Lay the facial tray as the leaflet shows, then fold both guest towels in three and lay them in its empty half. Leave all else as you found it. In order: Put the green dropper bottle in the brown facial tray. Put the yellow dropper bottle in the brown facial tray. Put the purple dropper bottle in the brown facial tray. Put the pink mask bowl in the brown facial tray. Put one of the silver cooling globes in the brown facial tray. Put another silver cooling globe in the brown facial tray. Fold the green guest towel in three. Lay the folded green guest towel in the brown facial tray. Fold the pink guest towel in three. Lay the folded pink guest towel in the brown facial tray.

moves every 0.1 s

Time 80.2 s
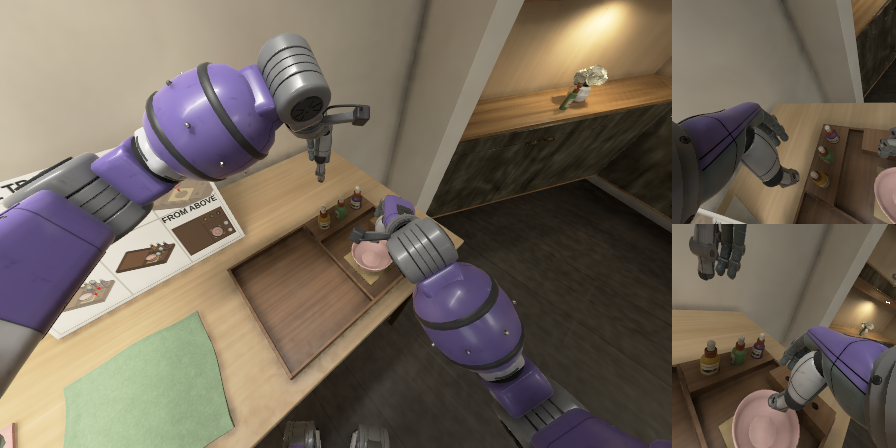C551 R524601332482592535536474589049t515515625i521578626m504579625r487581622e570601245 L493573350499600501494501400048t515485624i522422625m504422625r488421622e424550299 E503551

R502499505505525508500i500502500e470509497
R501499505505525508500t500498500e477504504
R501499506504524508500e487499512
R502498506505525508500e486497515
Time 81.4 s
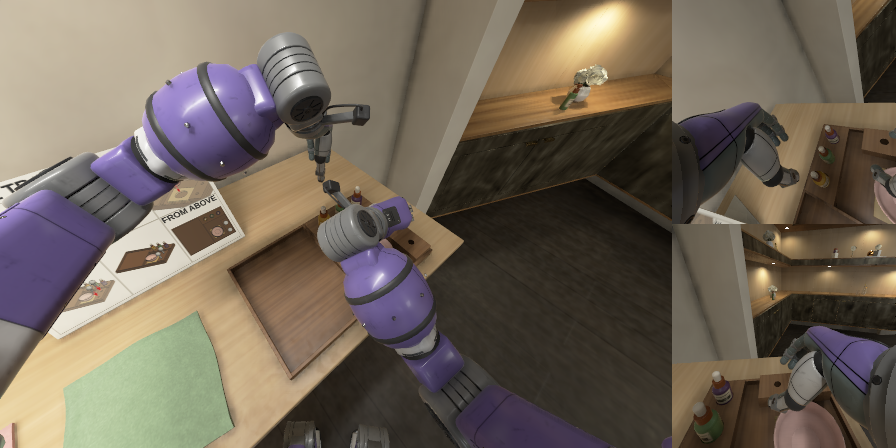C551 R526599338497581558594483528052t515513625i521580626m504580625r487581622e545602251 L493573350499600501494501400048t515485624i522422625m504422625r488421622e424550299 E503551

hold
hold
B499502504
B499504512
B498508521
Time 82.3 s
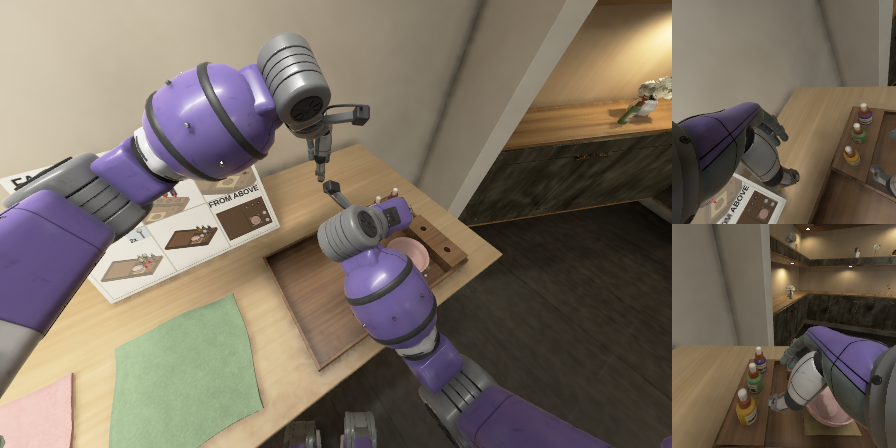C551 R526599338497581558594483529052t515513625i521580626m504580625r487581622e546602251 L493573350499600501494501400048t515485624i522422625m504422625r488421622e427550301 E503551

B492521558
B491523563
B490525569
B489527574
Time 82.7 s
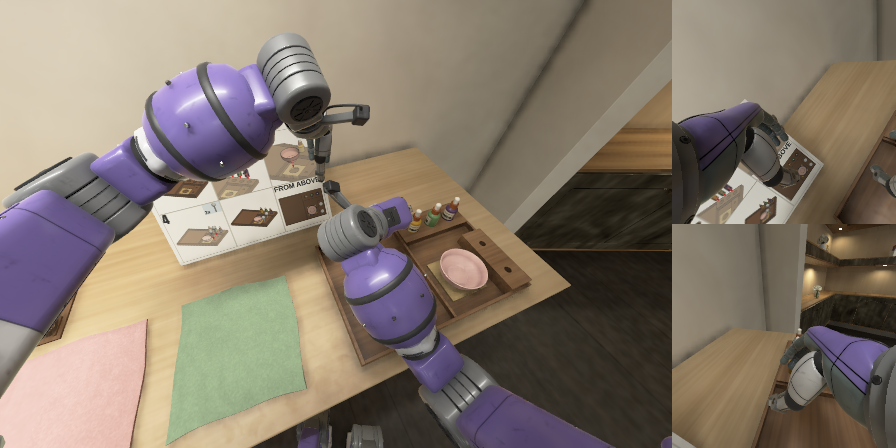C551 R526599338497581558594483528052t515513625i521580626m504580625r487581622e547602250 L493573350499600501494501400048t515485624i522422625m504422625r488421622e428550302 E503551

B489527576
B488529580
B488529581
B488530582
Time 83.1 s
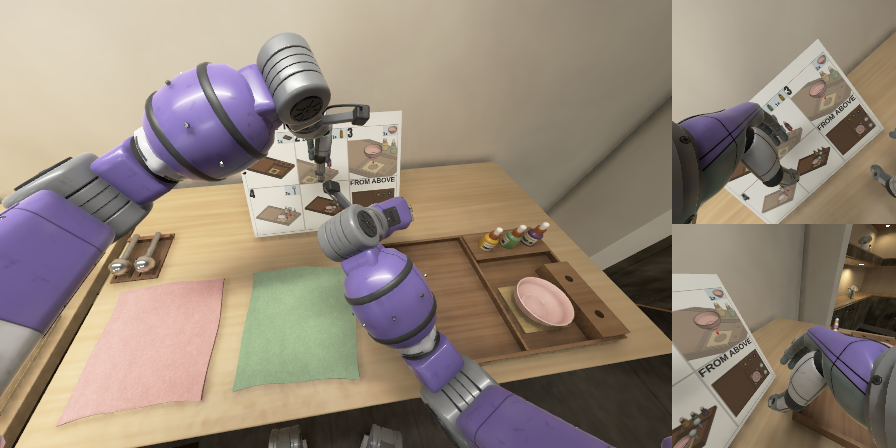C551 R526599338497581558594483528052t515513625i521580626m504580625r487581622e548602250 L493573350500600501494501400048t515485624i522422625m504422625r488421622e428550302 E503551

B488529581
B488529582
B489528579
B489527575
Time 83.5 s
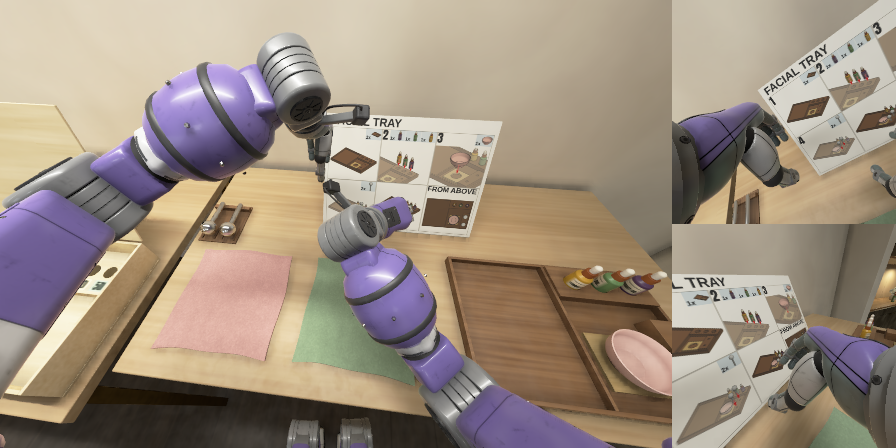C551 R526599338497581558594483528052t515513625i521580626m504580625r487581622e548602250 L493573350500600501494501400048t515485624i522422625m504422625r488421622e428550302 E503551

B489527574
B490525568
B492523563
B493521557
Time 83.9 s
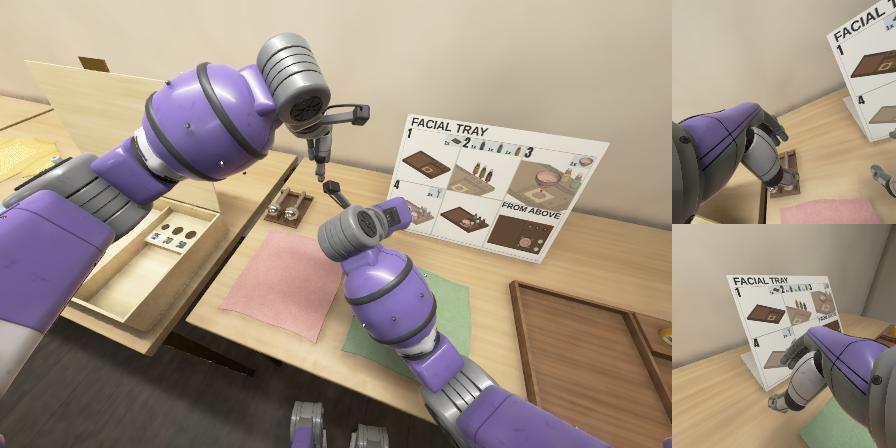C551 R526599338497581558594483528052t515513625i521580626m504580625r487581622e547602251 L493573350500600501494501400048t515485624i522422625m504422625r488421622e427550301 E503551

B493519552
B494515543
B495513536
B496511529
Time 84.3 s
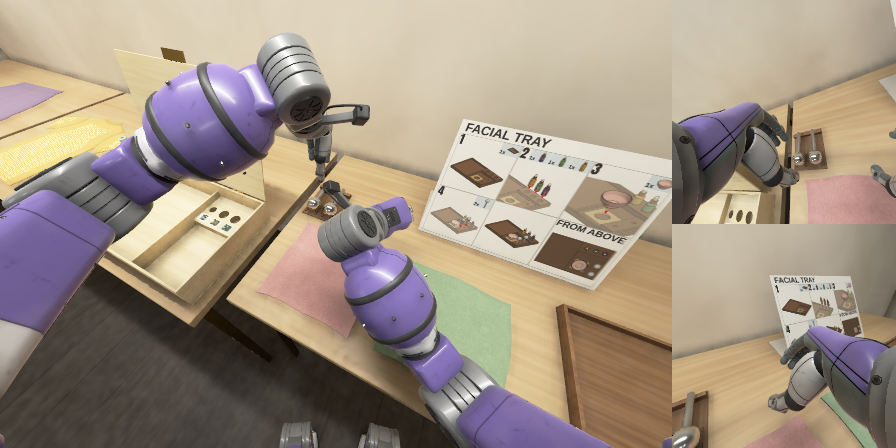C551 R526599338497581558594483528052t515513625i521580626m504580625r487581622e545602251 L493573350500600501494501400048t515485624i522422625m504422625r488421622e424550300 E503551

B497508521
B499504513
hold
hold
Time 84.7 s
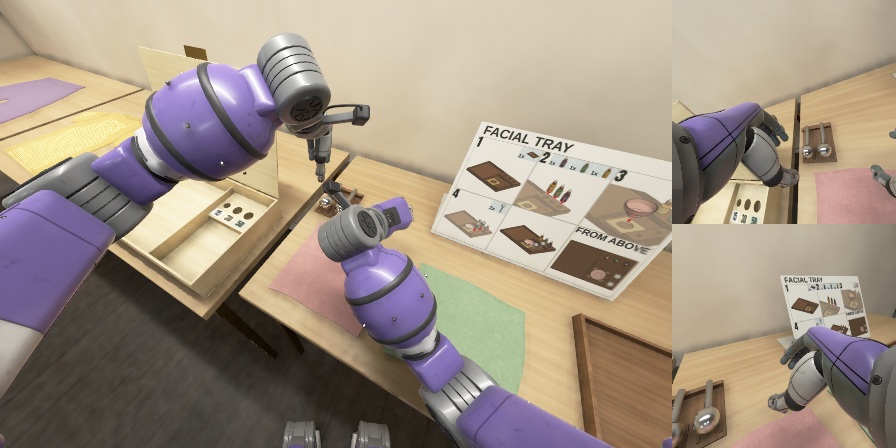C551 R526599338497581558594483528052t515513625i521580626m504580625r487581622e545602251 L493573350500600501494501400048t515485624i522422625m504422625r488421622e424550299 E503551

hold
hold
L491502494501497499500i499499500
R499501501 L481505487502493498500t500502500i499498500m500498500r500498500
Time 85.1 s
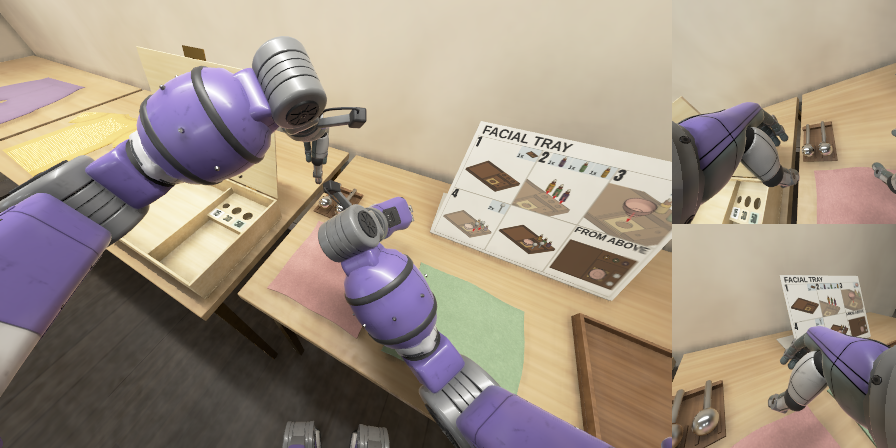C551 R526599338497581558594483529052t515513625i521580626m504580625r487581622e545602251 L490574348500600502497502400048t515485624i521422625m504421625r488421622e423550299 E503551

R493504506 L468508480504488497500i500498500
R484509513 L457510475505484496500
R474515522e492490522 L452511475506483496500
R468518529e496483535 L450512478506482496500
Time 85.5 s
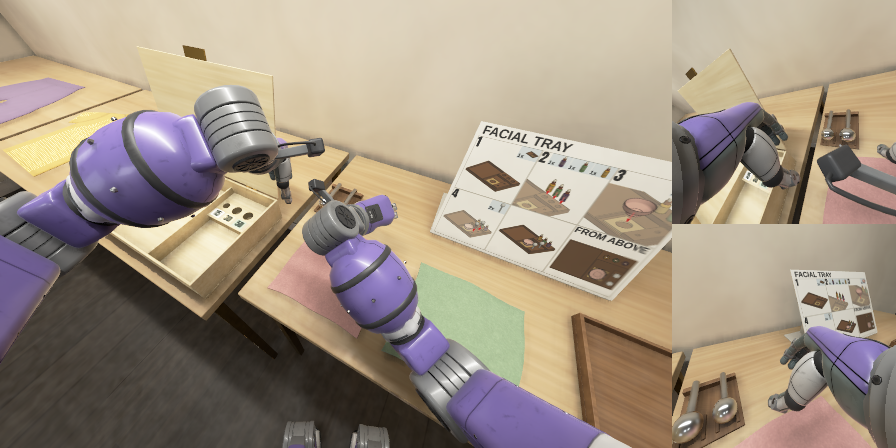C551 R518604346497581559594483528052t515513625i521580626m504580625r487581622e542600256 L472578338505599512521510403052t515487624i521420625m504420625r487419622e408555289 E503551

R467520532e493478538 L449512484506481495500
R467520531e489476536 L447513489506479495500
R473515524500500501500e489479528 L445514495506479495500
R482510516e491484520 L445514500506479495500
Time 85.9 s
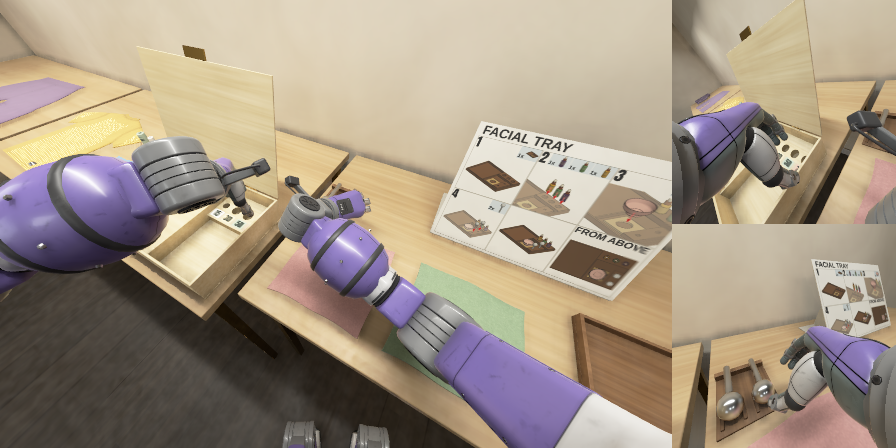C551 R506611357497581559595483528052t515513625i521580626m504580625r487581622e538591271 L451583335508597521547515413052t515487624i521420625m504420625r487419622e392556272 E503551

R492505508e496492510 L448513507507479495500
L448513513507479496500
L450513519506480496500e489494484
L452512523506481495500e494495491
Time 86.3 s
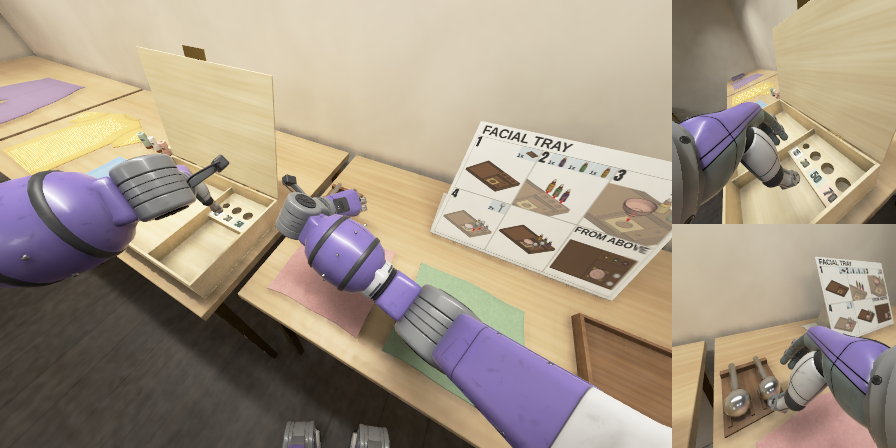C551 R504612359497581559595484528052t515513625i521580626m504580625r487581622e537589273 L429589341506594533572518433052t515487624i521420625m504420625r487419622e384553262 E503551

L456512526506482496500e499501497
L461511527506484497500e503505502
L469509523505487497500
L480505515503491498500
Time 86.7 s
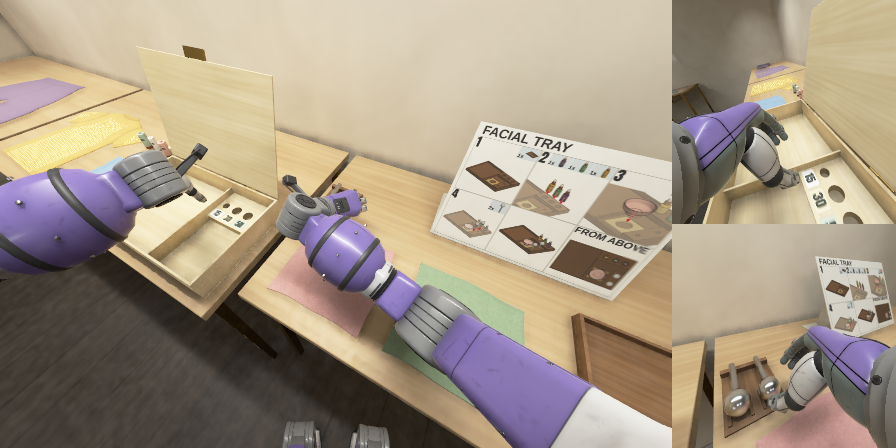C551 R504613359496581558595484528052t515513625i521580626m504580625r487581622e537589273 L410594353503591542588518456052t515487624i521420625m504420625r487419622e384554262 E503551

L491502508
L498501503501499500500
hold
hold
L500500500
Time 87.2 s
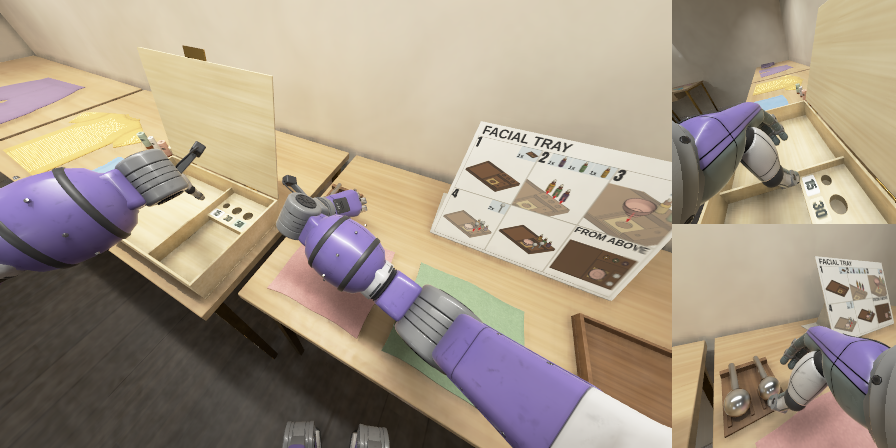C551 R504613359497581558595484528052t515513625i521580626m504580625r487581622e537589273 L409594354502590543589518458052t515487624i521420625m504420625r487419622e385555262 E503551

hold
R499505504
R499515510500501499500e498493508
R499520514e498489513
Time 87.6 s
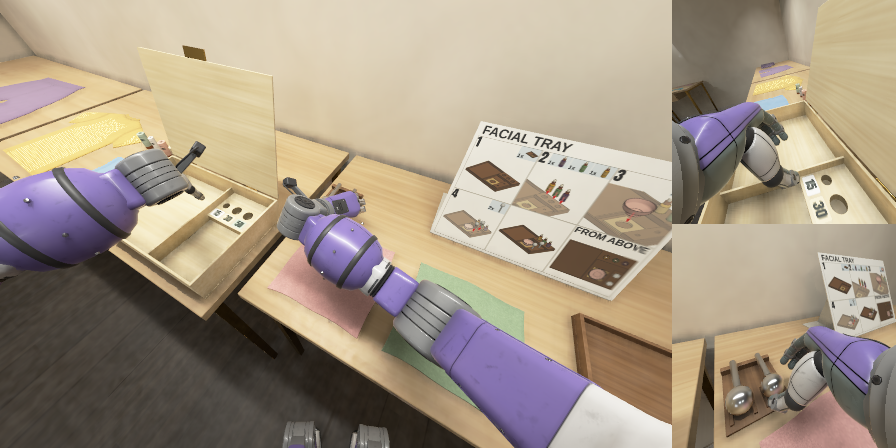C551 R504617362498581559595483527052t515513625i521580626m504580625r487581622e536587275 L409594354502590543589518458052t515487624i521420625m504420625r487419622e385555262 E503551

R500521516e497488512
R500516512t500506500i500494500m500495500r500494500e496490509
R500509506t500512500i500489500m500489500r500489500e499493506
R500504503t500512500i500488500m500488501r500488500
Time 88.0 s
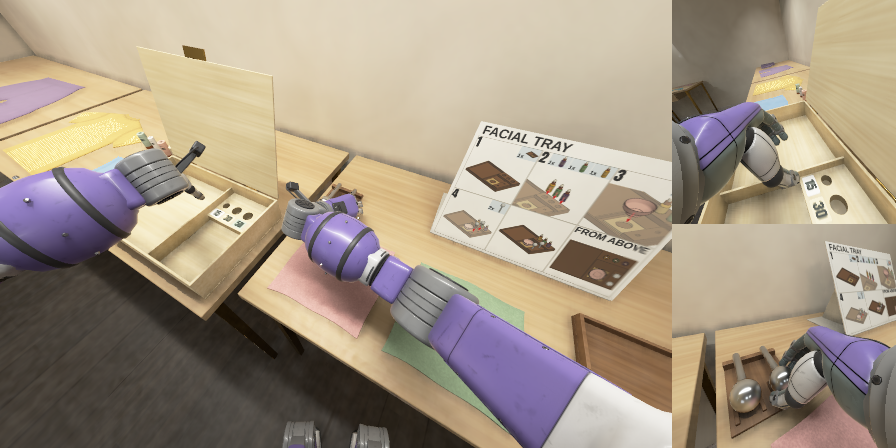C551 R504623366498581559595483527037t515521625i521573626m504573625r487573622e535583279 L409594354502590543589518458052t515487624i521420625m504420625r487419622e385555262 E503551

Ri500495500
R500500500t501505499i500497499m500503500r500498500
Rt501512497i499494498m500502498
Rt501516496i499491498m500500498
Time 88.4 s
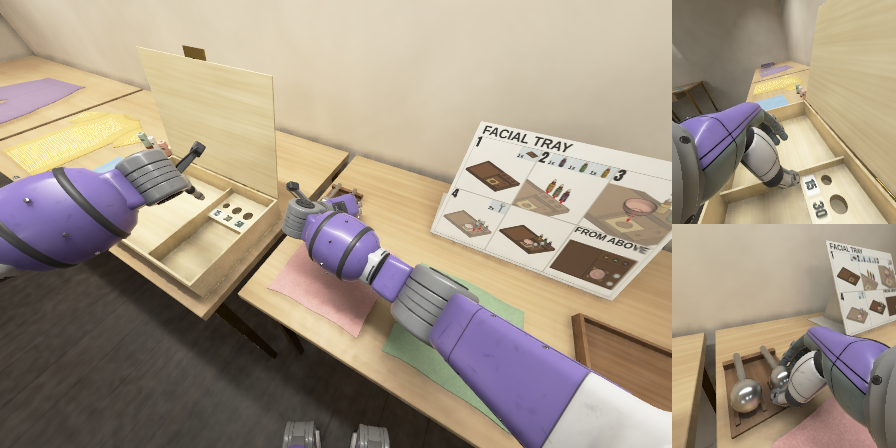C551 R504623366498581558595483527035t515523624i521573626m504573625r487569622e535583279 L409594354502590543589518458052t515487624i521420625m504420625r487419622e385555262 E503551

Rm500498499
Rt502516496i500486497m500494499r500497500
hold
hold
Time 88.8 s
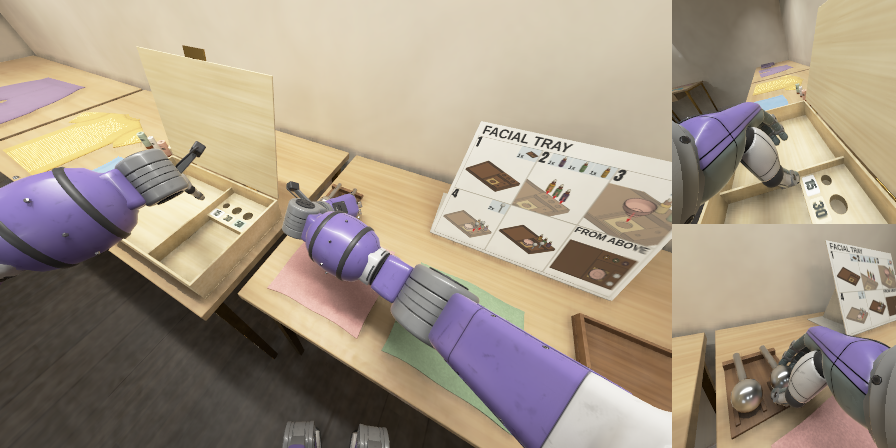C551 R504623366498581558595483527034t515523624i522573626m504572625r487566622e535583279 L409594354502590543589518458052t515487624i521420625m504420625r487419622e385555262 E503551

R500493499 L506501496
R500482499e509494508 L516502490
R506472496e517495508 L529504483
R515466492e524501503 L541505479
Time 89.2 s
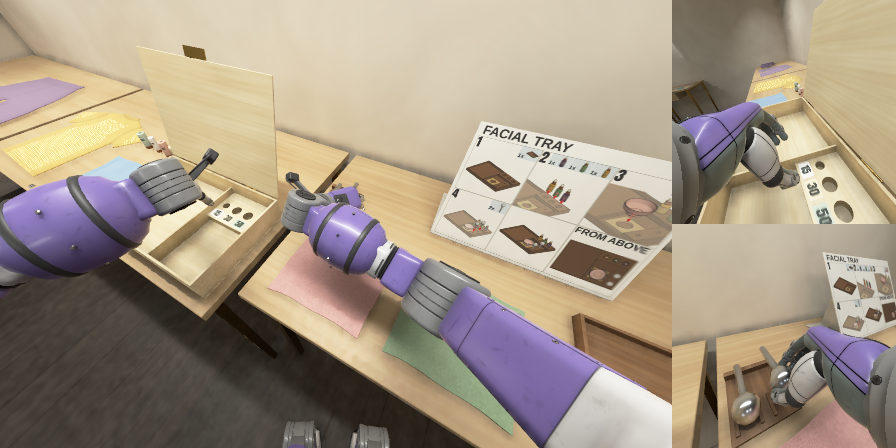C551 R506614364498581559595483527034t515523624i522572626m504571625r487566622e539581281 L418595349502590543589518458052t515487624i521420625m504420625r487419622e386557263 E503551

R528474484e534507495 L549506479
R540488477e545513487 L553508481
R547498472e550514481 L556508487
R548501471e550512478 L557508494
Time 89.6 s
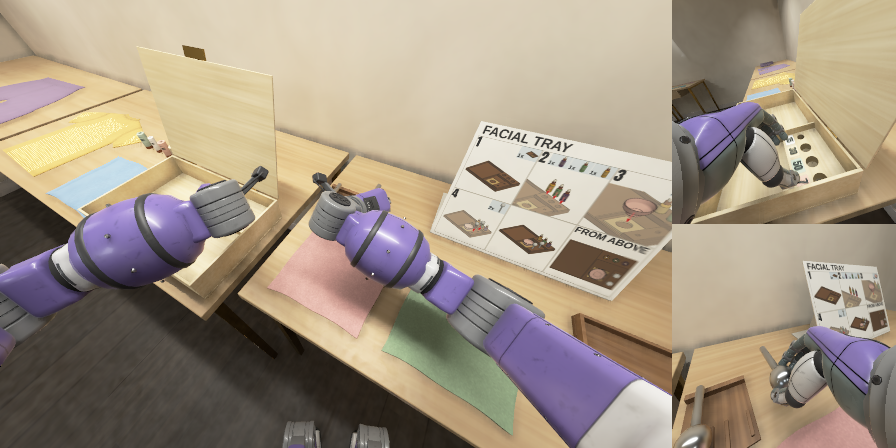C551 R523609354497581559595483528034t515523624i522572626m504571625r487566622e557586276 L441599342502590543589518458052t515487624i521420625m504420625r487419622e396567271 E503551

R547500472e548508476 L556507502
R546501472e546504475 L553507510e543505535
R547501471e546501472 L552506518499500500500e542488541
R548501471e546497469 L549505527e545488536
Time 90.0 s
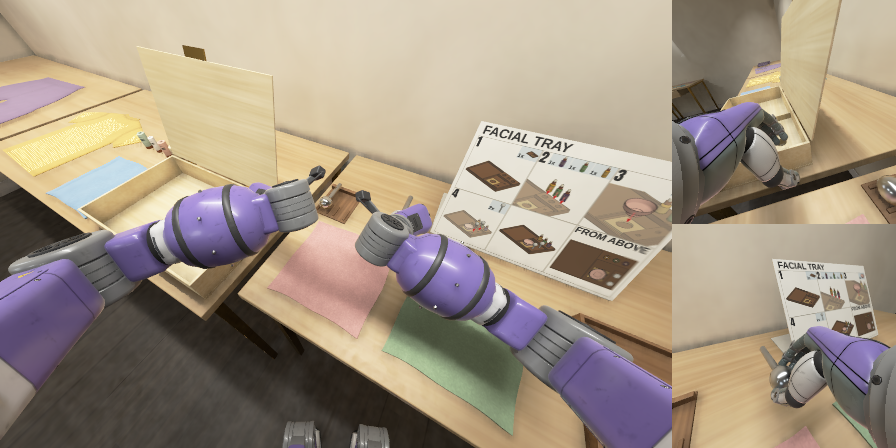C551 R543609341497581559595483528034t515523624i522572626m504571625r487566622e578588264 L465601347502590543589518458052t515487624i521420625m504420625r487419622e415569286 E503551

R547500472e544493468 L547505532500500500500e549496527
R545500473e543488467 L547505534e552498521
R540500476e537486471 L545507534e552497517
R531500481 L544511534e553496512
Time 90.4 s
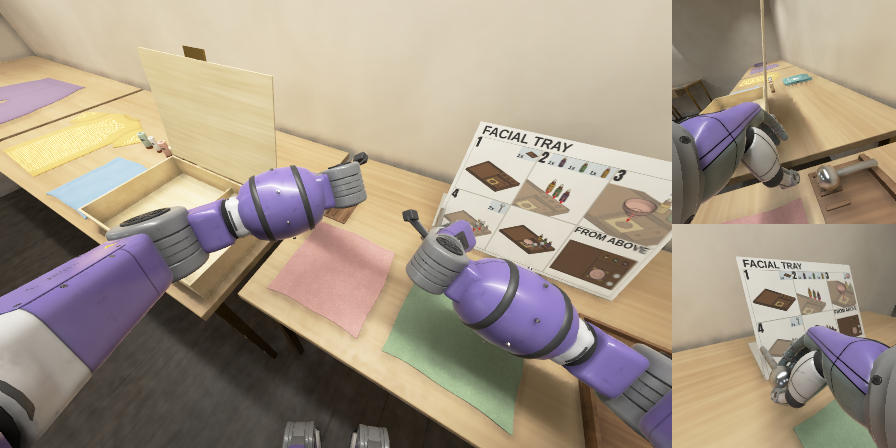C551 R560609331497581559595483528034t515523624i522572626m504571625r487566622e596584251 L482604360501590543589519458052t515487624i521420625m504420625r487419622e438568296 E503551

R518500488 L534516526e544499506
R507500496 L517520514e525503500
R501500499 L505520505
L500511501
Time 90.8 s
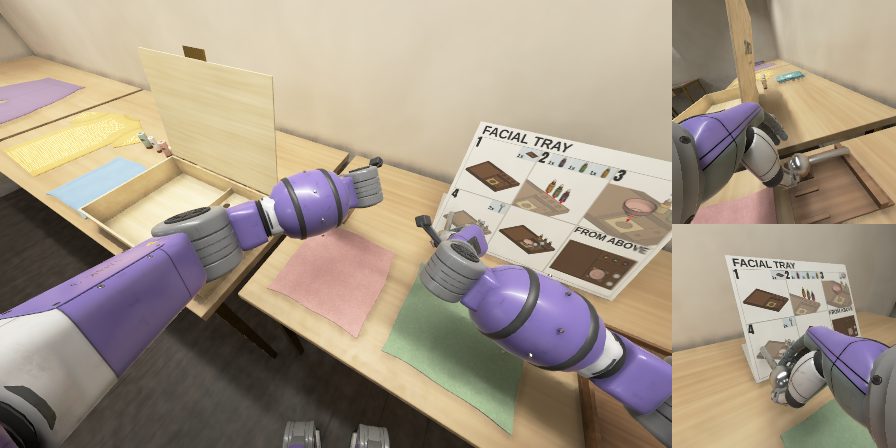C551 R564609328498581559595483527034t515523624i522572626m504571625r487566622e600581247 L492612367501590543589519458052t515487624i521420625m504420625r488419622e451568297 E503551

hold
hold
hold
R500500500 L500510506500498500500
L501520512500497500500
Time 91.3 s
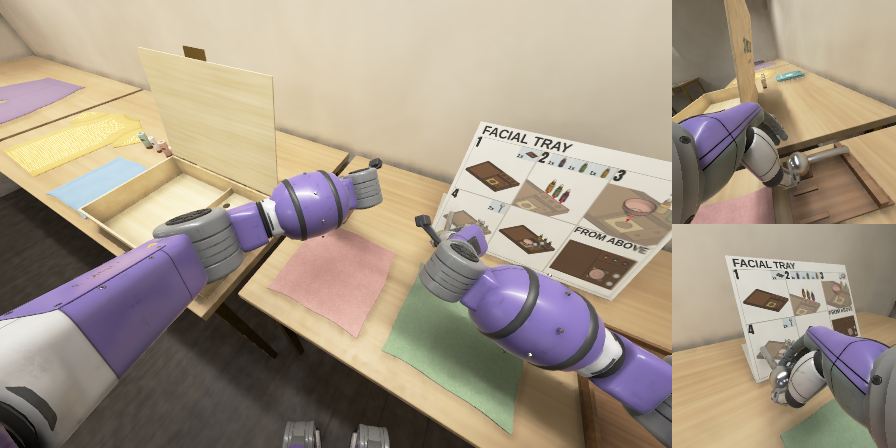C551 R564609328498581558595483527034t515523624i522572626m504571625r487566622e600581247 L492612368502590543589518458052t515487624i521420625m504420625r488419622e452569296 E503551

L502524513
L501522511t500497500i500503500m500503500r500503500
L500514507t500491500i500508500m500508500r500508500
L499507503t500488500i500512500m500512500r500512500
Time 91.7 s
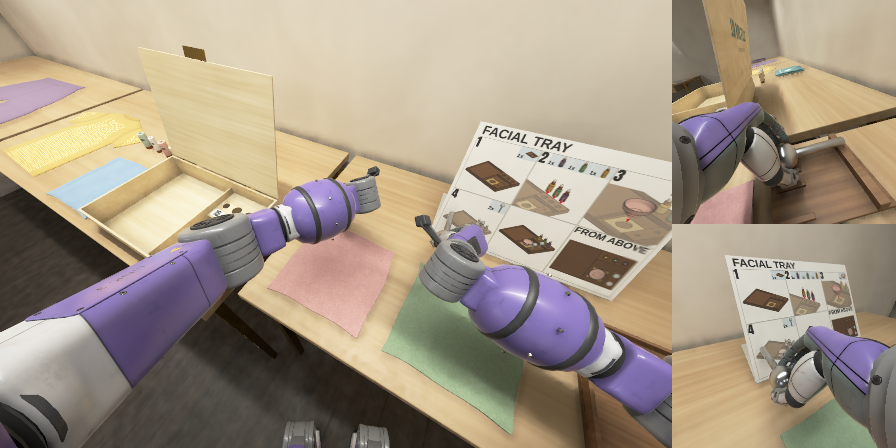C551 R564609328498581558595483527034t515523624i522572626m504571625r487566622e600581247 L493622373500590543590518460049t515485625i521422625m504421625r488421622e459570295 E503551

L500502501t500488500i500512500m500512500r500512500
Lt500499500i499500500m501500500r500506500
Lt500494498i500500499m501500499
Lt501487496i500504498m500502498
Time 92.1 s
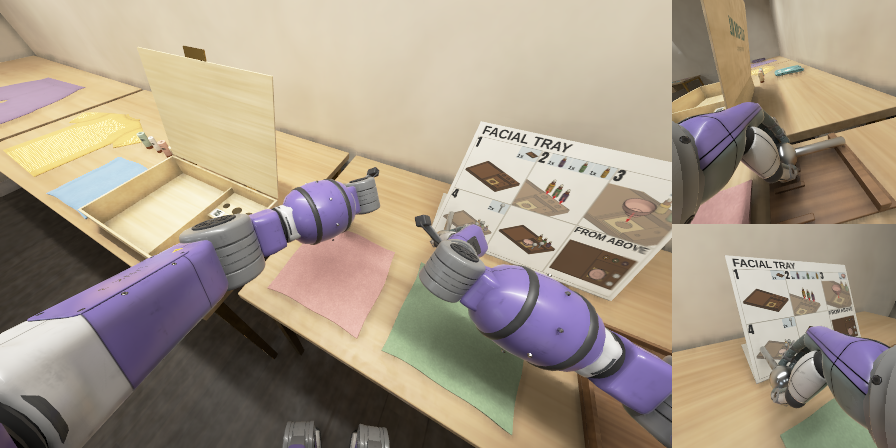C551 R564609328498581558595483527034t515523624i522572626m504571625r487566622e600581247 L493623373501590543590518460034t515478625i521430625m504428626r488433622e459570295 E503551

Lt501484496i500507498m500505498
Li499509498m500508498
R500499500499500501500 L500498500t500492498i499506499m500507498r500502500
R497497503496502505500 L500488499
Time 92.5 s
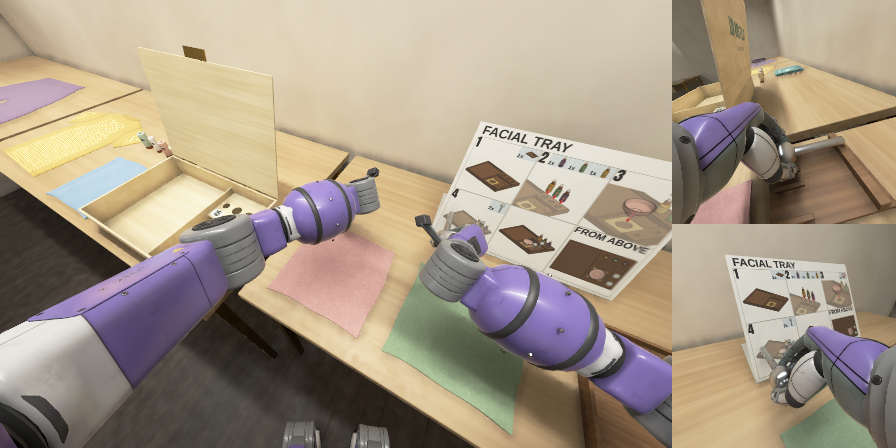C551 R564609328497581558595484527034t515523624i522572626m504571625r487566622e600581247 L493623373501590543590518460031t515476624i521431625m504428625r488433622e459570295 E503551

R493494506493505509500 L500476498499501500500t501491498
R488490510489507514500 L502468496493506500500t501490498m501505499e484486510
R485488512486509518500 L504468494487513501500t501488498i500505499e481482511
R483487513484509519500e478499532 L507478490483518502500t501487497i500506499e483485508
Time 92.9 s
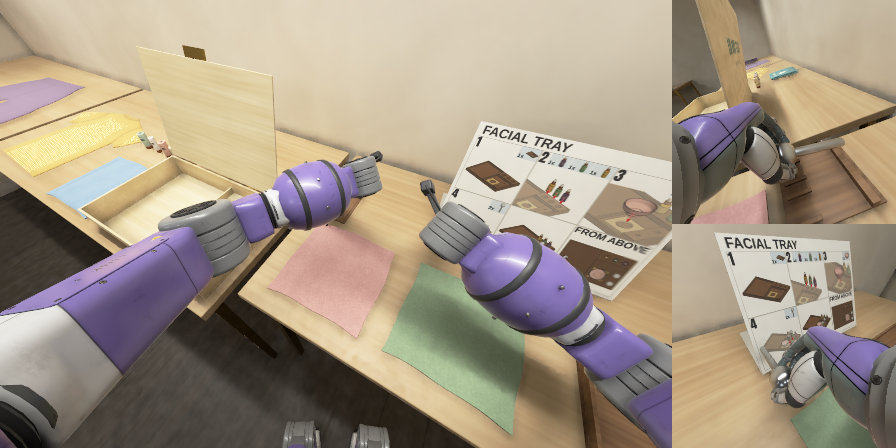C551 R559606331485588546598507518034t515523624i522572626m503571625r487566622e594583255 L494611371504594534585515450032t515476624i521431625m504428625r488435622e453565298 E503551

R483487513484509520500e494478539 L509489488480521502500t501484496i500508498m500506498
R485486513484510520500e505464539 L509496486479524501500m500507498
R487485512484511519500e501467532 L509496486480525501500i500509498m500508498
R485486512484510520500e496473527 L509496485481527500500
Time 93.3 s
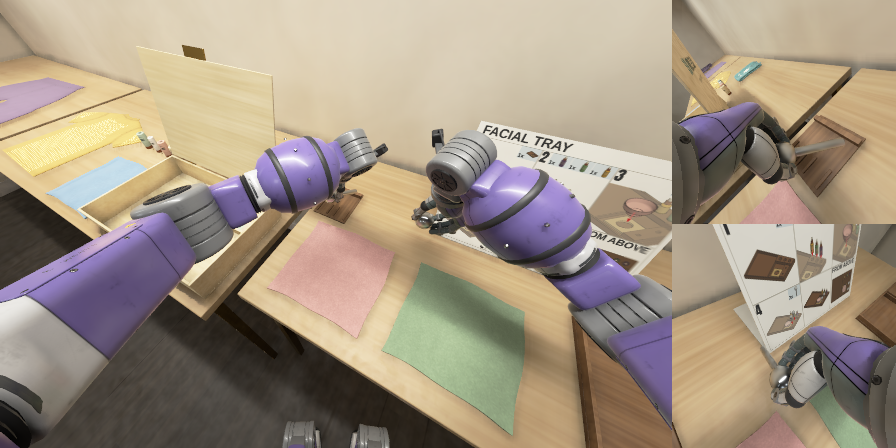C551 R552600336466589530594535501034t515523624i522572626m503571625r487566622e592572271 L497608365507600506566500425031t515476624i521431625m504428625r488435622e447560300 E503551

R484488512484510520500e495476523 L509496486483527499500
R484488513484510520500e495475521 L509496486486528498500
R484487514484510521500e496474519 L508496486487530497500
R484488513484510521500e496475517 L507496486489531496500
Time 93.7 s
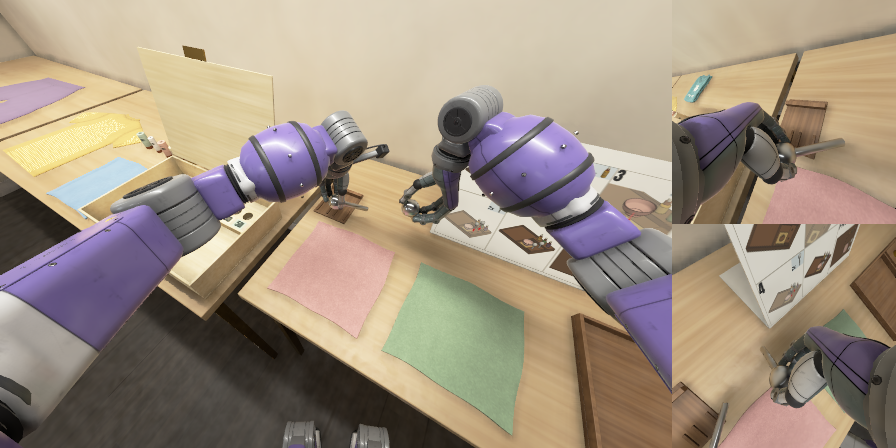C551 R543594342440579515574561472034t515523624i522572626m503571625r487566622e590561280 L501606357504597477524476406031t515476624i522431625m503429625r488435622e443558301 E503551

R485489511484510521500e495478515 L507494487491530496500
R485489511484510520500e493481513 L506492488494531495500
R486490511485509520500e490485513 L506492488496531494500
R488492509488508516500e491489510 L505492488498531493500
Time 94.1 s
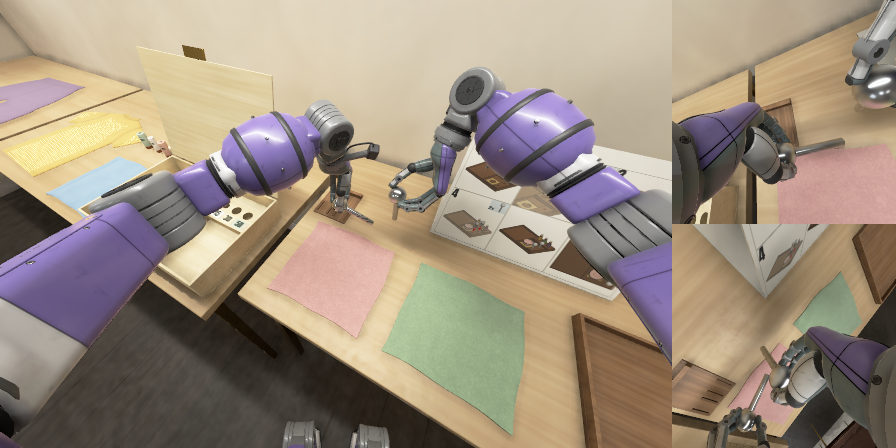C551 R537589346423563509551570450034t515523624i522572626m503571625r487566622e586553287 L504604352498595467483468407031t515476624i522431625m503429625r488435622e438557301 E503551

R491494507491506512500e492493507 L504492489500532493500
R495497503495503506500 L503492490502531492500
R498498501499501502500i498486497m501496499 L503491491504531491500
L502491491507530491500
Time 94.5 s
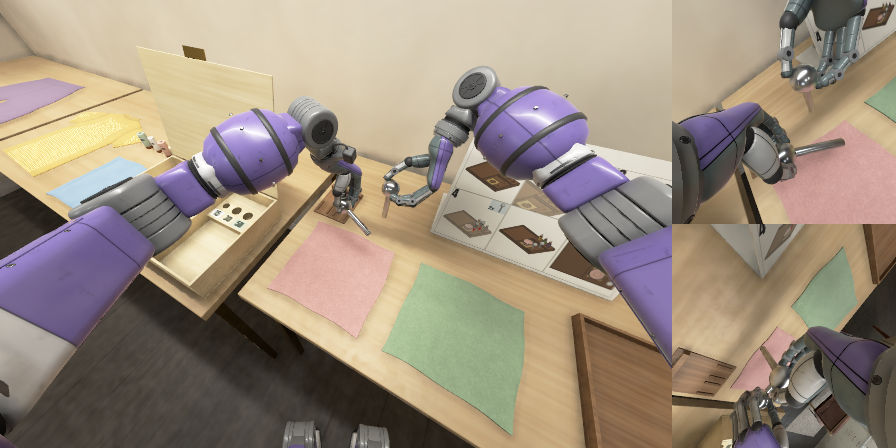C551 R533587348415551508536570438034t515523624i522572626m503571625r487566622e584551289 L505600347493595471439473426031t515476624i522431625m503429625r488435622e433558299 E503551

L502490492509529490500
L501490493511528490500
L500490494514527490500
L499490495516526490500
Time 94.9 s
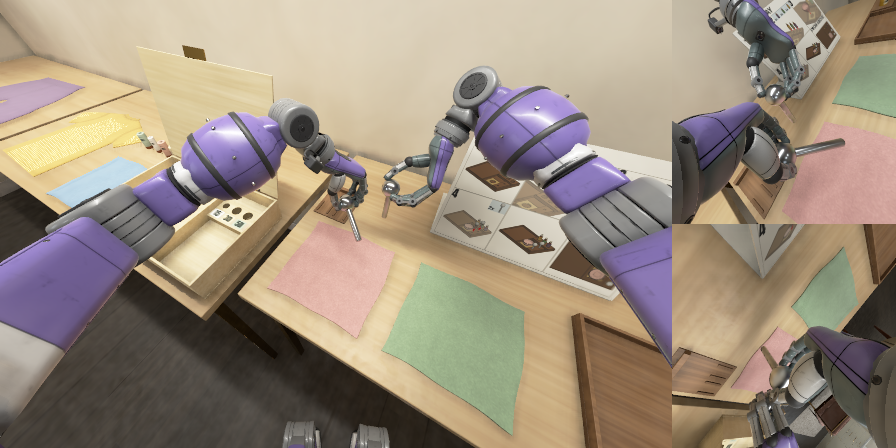C551 R533587348415551508536570439034t515523624i521572626m504571625r487566622e584551288 L506595344500600491408496462031t515476624i522431625m503429625r488435622e426560296 E503551

L499490495517525490500
L498490496519523490500
L498490497521522490500
L497490498522521490500
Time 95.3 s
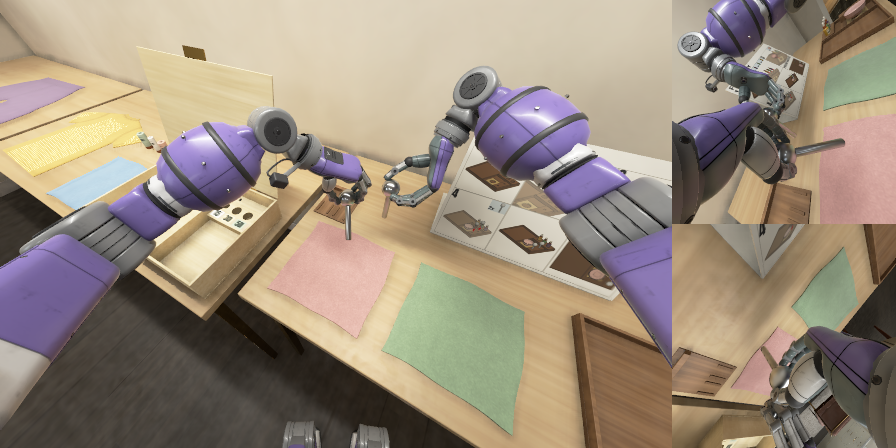C551 R533587348415551508536570439034t515523624i521572626m504571625r487566622e584551288 L506591343517597518401517499031t515476624i522431625m503429625r488435622e419564292 E503551

L497490498524519491500
L496491498525517491500
L496491497527516491500
R500500500 L495492498528515492500e485510483
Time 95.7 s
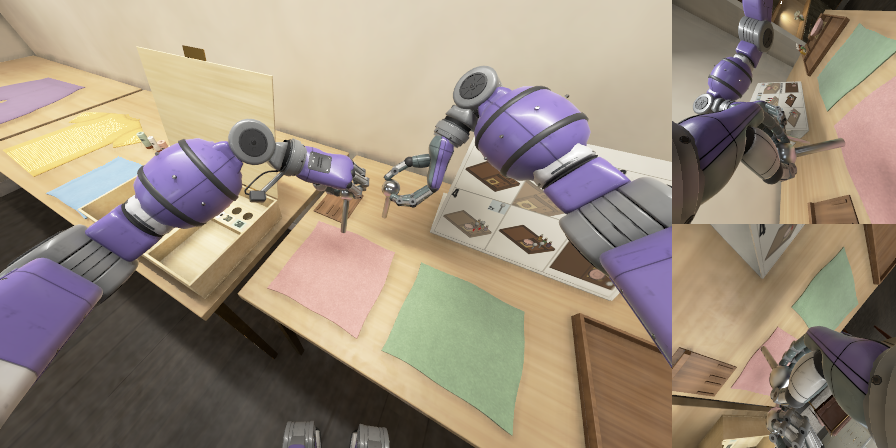C551 R533587348415551508536570439034t515523624i521572626m504571625r487566622e584551288 L506586343538581545409524533031t515476624i522431625m503429625r488435622e413569285 E503551

L494493498529513493500e486510483
L493494499529511493500
L493495499529510493500
L495496499524508494500
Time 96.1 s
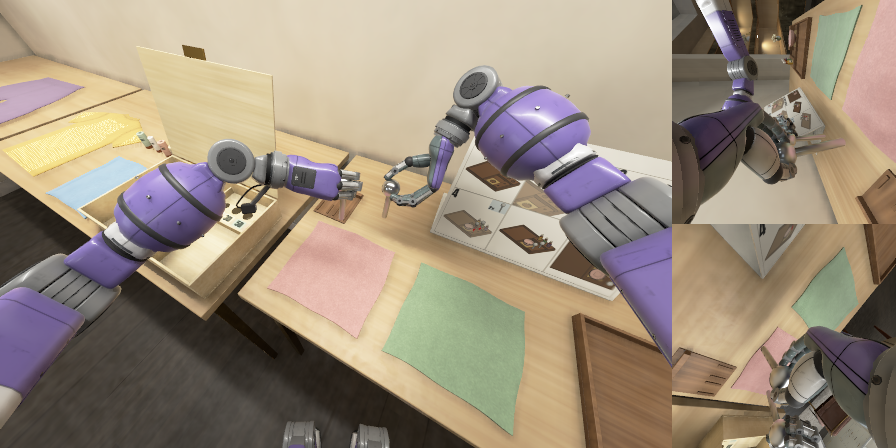C551 R533586348415551508536570439034t515523624i521572626m504571625r487566622e584551288 L504581344555551566419514557031t515476624i522431625m503429625r488435622e408574277 E503551

L497497500516505496500t500485497i499508498
L499498500509503498500
hold
hold
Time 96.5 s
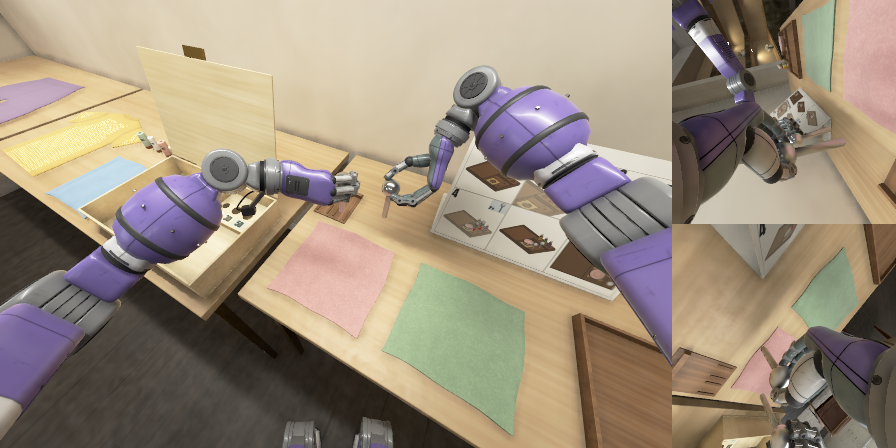C551 R533586348415551508536570439034t515523624i521572626m504571625r487566622e584551288 L503580344560538570422508563031t515476624i521431625m503429625r488435622e408577274 E503551

hold
B500498496
B499495489
Rt500516496m501496499 B498491481
B498487473
